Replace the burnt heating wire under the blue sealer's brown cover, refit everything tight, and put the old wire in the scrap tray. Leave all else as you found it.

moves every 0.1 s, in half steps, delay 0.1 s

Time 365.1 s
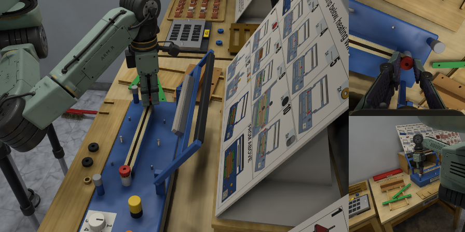C540 R478639434500600500479500598022e414619385

hold
hold
R500498500e494490499
hold
R500500500
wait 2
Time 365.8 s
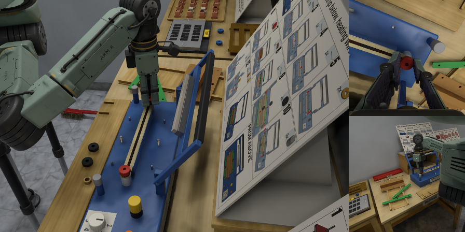C540 R478639434500600500479500598022e413618385

hold
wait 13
R500500500500500500514
R500500500500500500513
hold
hold
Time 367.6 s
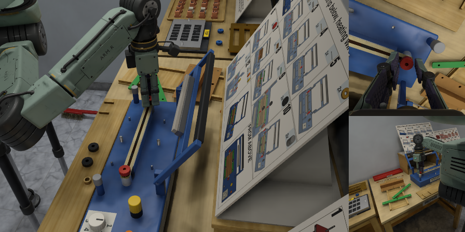C540 R478639434500600501479499598033e413618385

hold
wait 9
R500500500500514500500
R500500500500538500500
R500500500500554500500
R498500500500562500500
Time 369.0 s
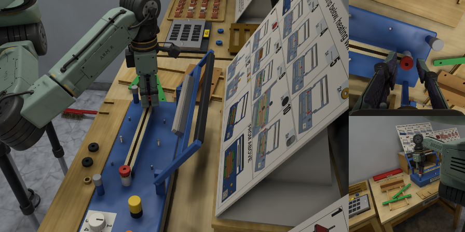C540 R478639434500600501492499600036e413618385

R498500500500562500500
R500500500500560500500
R500500500500560500500
R500500500500560500500
R500500500500560500500
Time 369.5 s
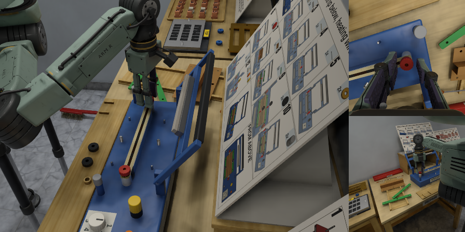C540 R478639434500600500549500587036e412616384

R500500500500560500500
R498500500500560500500
R498500500500562500500
R500500498500562500500
R502500498500560500500
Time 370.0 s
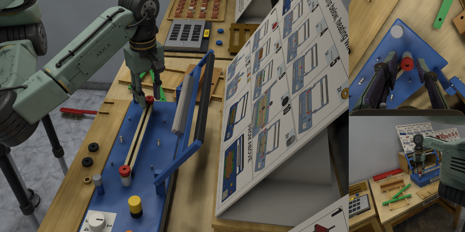C540 R477639434500600500589500546036e410614384

R502500500500560500500
R500500500500560500500
R500498500500558500500
R500498500500562500500
R500500500500560500500
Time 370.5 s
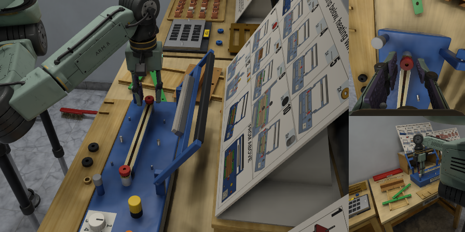C540 R478639434500600500600500490036e410611384

R500500500500562500500
R500500500500562500500
R500500500500560500500
R500500500500560500500
R500500500500560500500
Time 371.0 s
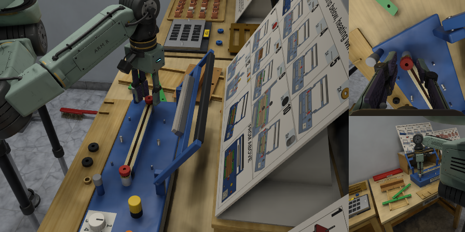C540 R478639434500600499577499436036e409608384

R500500500500560500500
R500500500500560500500
R500500500500560500500
R500500500500548500500
R498500500500522500500
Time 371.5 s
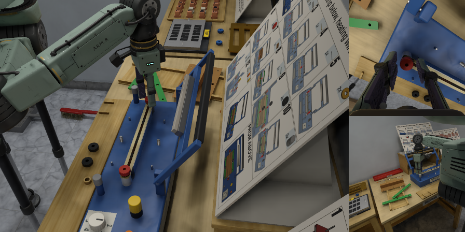C540 R478639434500600499530499405036e407605384

hold
R500500500
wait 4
R500500500500500500464
hold
hold
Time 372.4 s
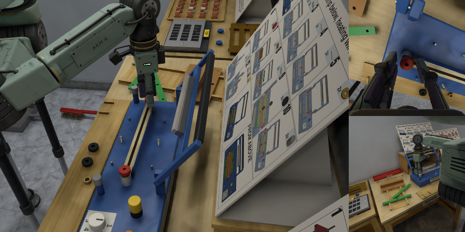C540 R477639434500600499521499402035e407604384

hold
hold
hold
hold
hold
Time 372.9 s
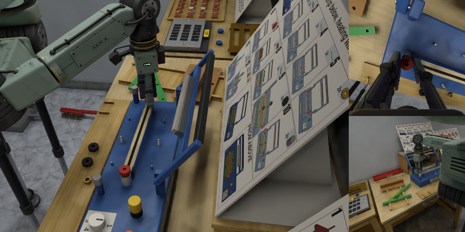C540 R477639434500600499521499402023e407604384

hold
hold
hold
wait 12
R500500500500482500500
R500500500500452500500
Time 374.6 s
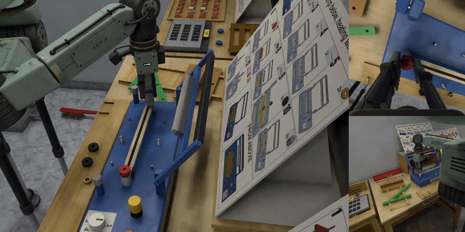C540 R477639434500600499522499403022e407604384

R500500500500432500500
R500500500500424500500
R500500500500424500500
R500500500500424500500
R500500500500426500500
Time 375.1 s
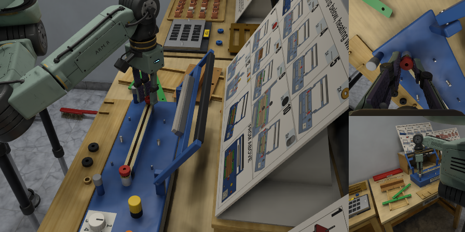C540 R477639434501600499577499437022e409610384

R500500500500426500500
R500500500500426500500
R500500500500424500500
R500500500500424500500
R500500500500424500500
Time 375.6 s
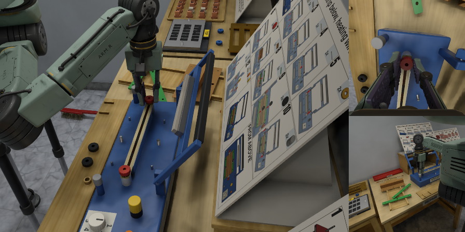C540 R478639434501600500600499503022e412617385

R500500500500426500500
R500500500500424500500
R500500500500424500500
R500500500500424502500
R500500500500426502500
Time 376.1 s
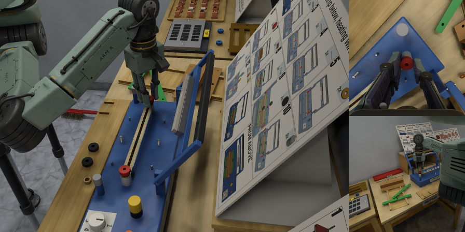C540 R478639434501600500573499569022e413620385

R500500500500426500500
R500500500500442500500
R500500500500472500500
hold
hold
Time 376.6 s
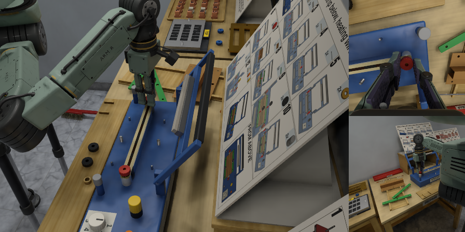C540 R478639434500600501533499594022e413619385

hold
hold
R500498500e496490499
hold
R500500500
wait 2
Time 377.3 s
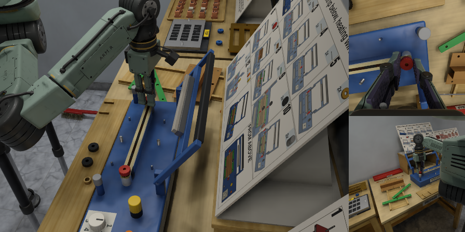C540 R478639434500600501533499594022e413618385

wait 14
R500500500500500500514
R500500500500500500513
hold
hold
hold
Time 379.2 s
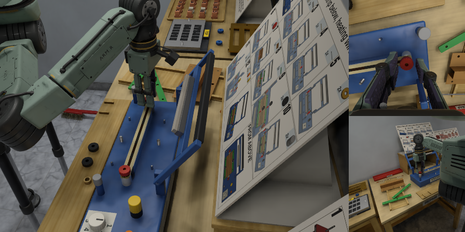C540 R478639434500600501533499594036e413618385

hold
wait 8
R500500500500526500497e481452492
R502500500500554500500e459408489
R500498500500568500500e452382496
R498498500500574500500e456388505
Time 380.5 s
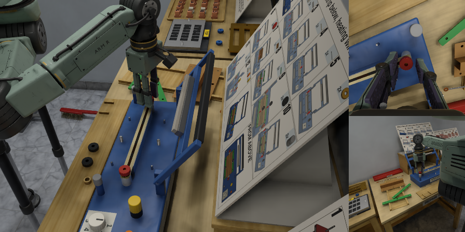C540 R478639434500600500557500582033e409608384

R500500500500580498500e470426508
R500500500500584498500
R500498500502586500500e489468506
R500498500502590500500
R500498498500590500500
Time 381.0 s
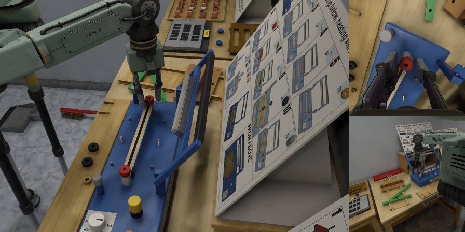C540 R478639434501600500598499519032e402589385

R500498498500592500500
R500498500500594500500
R500500500500594500500
R500500500500590500500e497492503
R498500500500590500500
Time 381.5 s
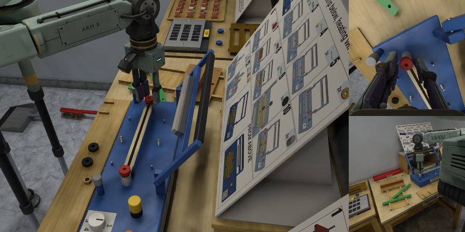C540 R478639434500600499577499436032e400582387

R500500500500586500500e500498500
R500500500500584500500e505510495
R500502500500580500500
R500500500500576500500e502500500
R500500500500572500500e502508498
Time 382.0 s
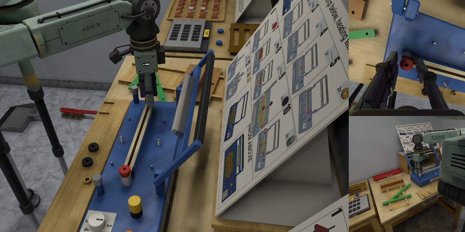C540 R478639434500600499507499400032e400582387

R500500500500562500500
R500500500500536500500
hold
R500500500500502500500
hold
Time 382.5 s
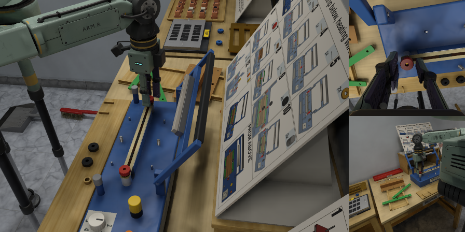C540 R478639434500600499471499404032e400582388

hold
R500500500500498500467
hold
R500500500500500500500
hold
hold
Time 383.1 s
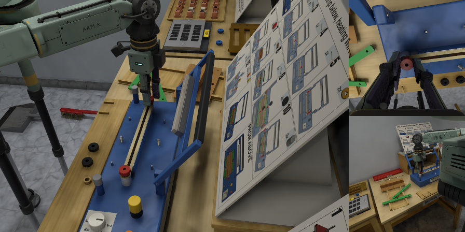C540 R478639434500600499471499404023e400582388

hold
hold
R500500500
hold
hold
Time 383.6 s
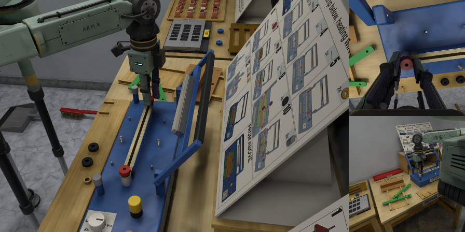C540 R478639434500600499471499404022e400582388

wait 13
R500500500500494500500
R500500500500480500500
R500500500500472500500
R500500500500470500500
R500500500500468500500
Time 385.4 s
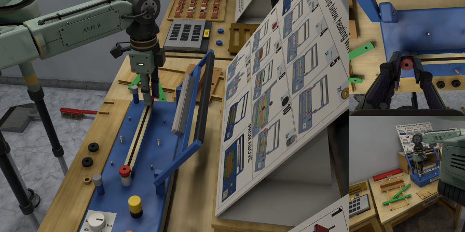C540 R478639434500600499483499402022e401584387

R500500500500470500500
R500500500500470500500
R500500500500470500500
R500500500500470502500
R500500500500470502500
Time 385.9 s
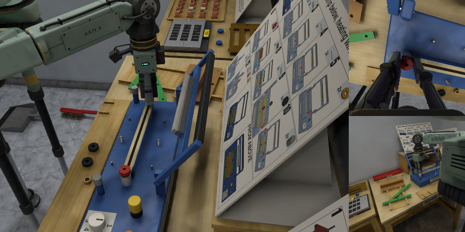C540 R478639434500600499512499401022e402588386

R498500500500470500500
R498500500502470500500
R500500500502470500500
R500500500500470502500
R500500500500470502500
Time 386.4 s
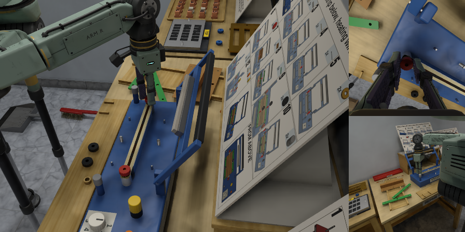C540 R478639434500600499540499408022e403592385

R500500500500470500500
R498500500500470500500
R500500500500470500500
R500500500500476500500
hold
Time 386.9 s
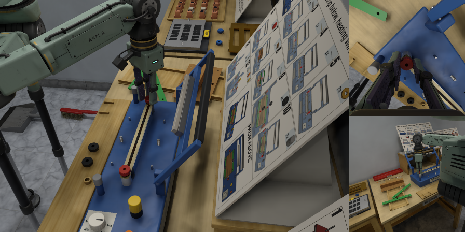C540 R478639434500600499564499424022e404595384

hold
hold
R500500500500482500500
R500500500500452502500
R500500500500430502500
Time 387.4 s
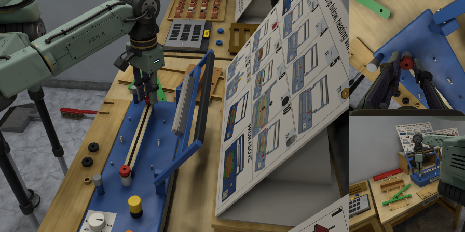C540 R478639434500600499572499430022e405596384

R498500500502422502500
R498500500502424502500
R498500500500424502500
R500500500500424502500
R500500500500424502500
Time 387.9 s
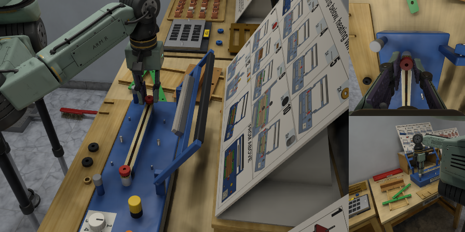C540 R478639434500600499600500493022e408605384

R500500500500424502500
R500500500500424502500
R500500500500422502500
R500500500500424502500
R500500500500424502500
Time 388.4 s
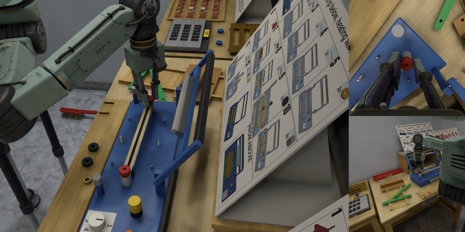C540 R478639434500600499579500561022e411612384

R500500500500424502500
R500500500500424502500
R500500500500424502500
R500500500500424500500
R500500500500422500500
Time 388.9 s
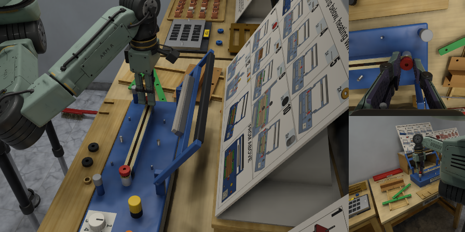C540 R477639434500600499519501598022e413618385

R500500500500440500500
R500500500500472500500
hold
hold
hold
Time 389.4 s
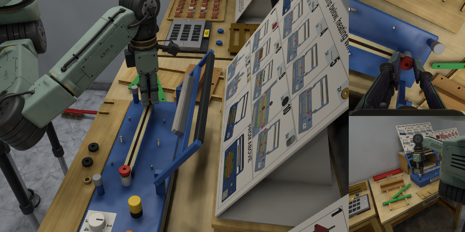C540 R477639434500600499477501597022e413618385

hold
R500498500e498490500
hold
R500500500
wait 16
R500500500500500500515
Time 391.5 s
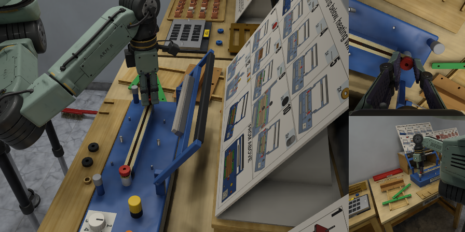C540 R477639434500600499477500597022e413617385

R500500500500500500513
hold
hold
hold
hold
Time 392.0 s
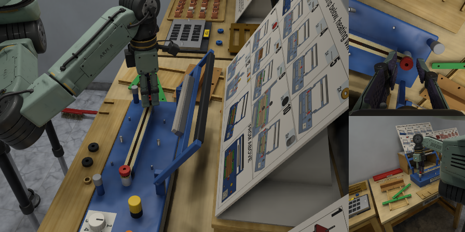C540 R477639434500600499477501597036e413617385

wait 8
R500500500500514500500
R500500500500538500500
R500500500500556500500
R500500500500560500500
R500500498500562500500
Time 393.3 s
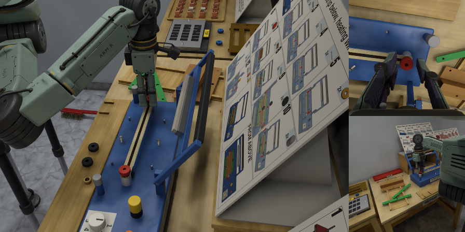C540 R477639434500600500508500600035e413616385

R500500498500562500500
R500500500498560498500
R500500500498560498500
R500500500500560500500
R500500500500560500500
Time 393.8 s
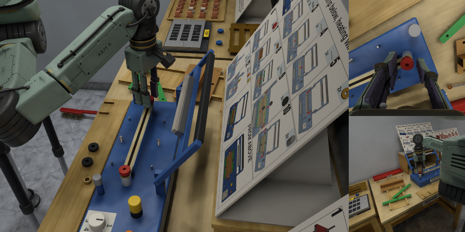C540 R477639434500600499562501579035e412615384

R502500500500560500500
R500500500500560500500
R500500500500560500500
R500500500500560500500
R500500502500562498500
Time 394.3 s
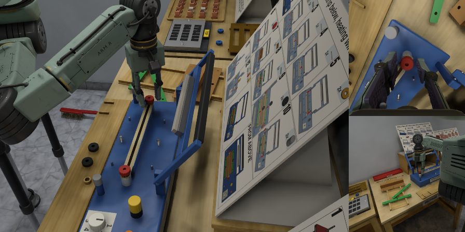C540 R478639434500600499595501532035e411613384

R500500502500562498500
R500498500500560500500
R500498498500560500500
R500500498500560500500
R500500500500562500500
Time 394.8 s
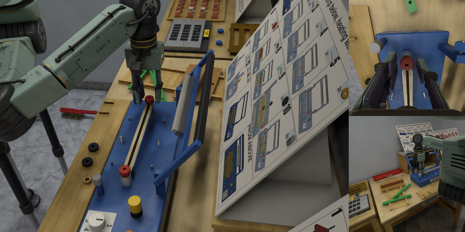C540 R478639434500600499597500475035e410610384

R500500500500560500500
R500500500500562500500
R500500500500560500500
R500500500500560500500
R500500500500560498500
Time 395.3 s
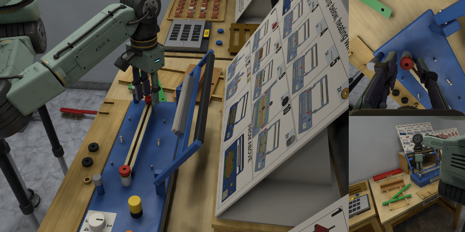C540 R478639434499600499567500426035e409608384

R500500500498560498500
R500500500500560500500
R500500500500546500500
R500500500500522500500
hold
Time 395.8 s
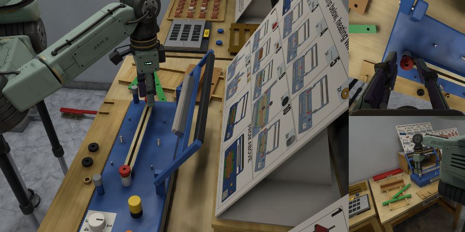C540 R478639434500600499523499403035e408605384

hold
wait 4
R500500500500500500464
hold
hold
hold
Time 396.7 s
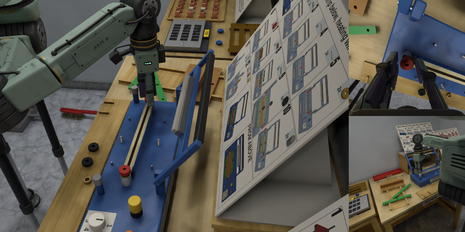C540 R478639434500600499523499403028e408605384

hold
hold
hold
hold
hold
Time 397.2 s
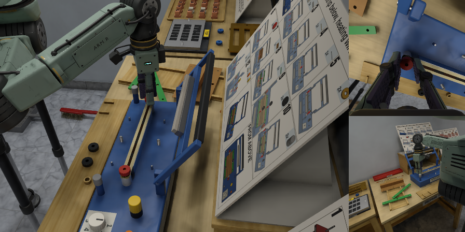C540 R478639434500600499523499403023e408605384

hold
hold
R500500500
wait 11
R500500500500482500500
R500500500500450500500
R500500500500428500500
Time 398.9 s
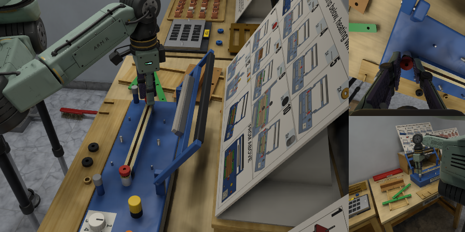C540 R478639434500600499533499406022e408605384

R500500500500422502500
R500500500500422502500
R500500500500420502500
R500500500502422502500
R500500500502422502500
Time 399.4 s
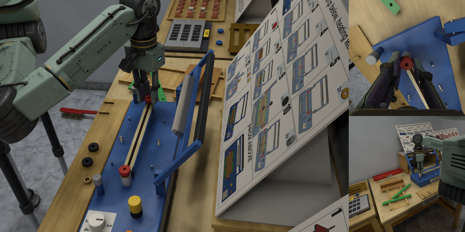C540 R478639434500600498588499453022e411612384

R500500500500422502500
R500500500500422502500
R500500500500422502500
R500500500502422502500
R500500500502420502500
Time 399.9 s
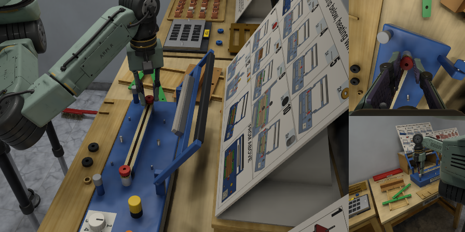C540 R478639434501600499597500524022e413618385

R500500500500420502500
R498500500500420502500
R498500500500422502500
R500500500500422502500
R500500500500422502500
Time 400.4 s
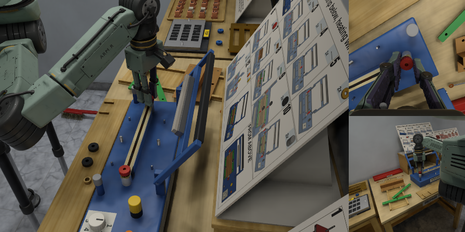C540 R478639434500600500554500584022e413618385

R500500500500422500500
R498500500500420500500
R500500500500420500500
R500500500500438500500
R500500500500472500500
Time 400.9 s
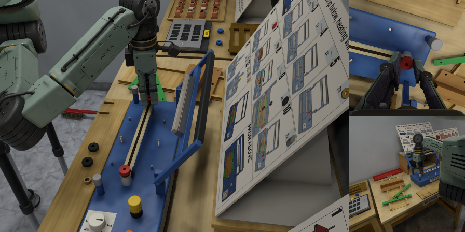C540 R477639434500600500484500599022e413618385

hold
hold
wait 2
R500498500e498492500
hold
R500500500
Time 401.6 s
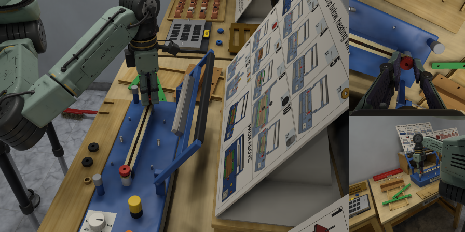C540 R477639434500600500477500597022e413618385

hold
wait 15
R500500500500500500515
R500500500500500500513
hold
hold
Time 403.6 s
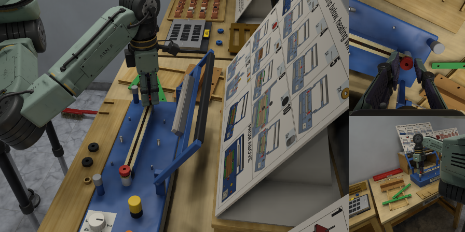C540 R477639434500600500477500597031e413617385

hold
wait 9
R500500500500514500500
R500500500500538500500
R500500500500556500500
R500500500500562500500
